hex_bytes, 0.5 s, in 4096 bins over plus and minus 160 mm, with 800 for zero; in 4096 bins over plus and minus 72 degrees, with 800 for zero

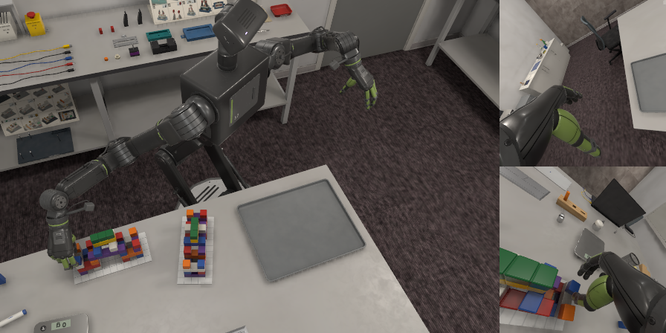R -513 1341 579, 0 100 0, 15 0 -99, 33, tips 14 23 125, 24 71 125, 6 71 125, -10 40 66, -22 39 59. L 464 1102 1138, 0 100 0, -79 0 61, 96, tips 15 12 123, 21 -106 124, 4 -106 125, -13 -107 122, -28 -104 102. Base. Camera 1469, 5 81 59, 100 -6 0

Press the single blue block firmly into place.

7FE8049268007F1800A658008008008008008008008008008008008008008008007FB7FF802800800800000800800800800800800800800800800800800800800800800800800
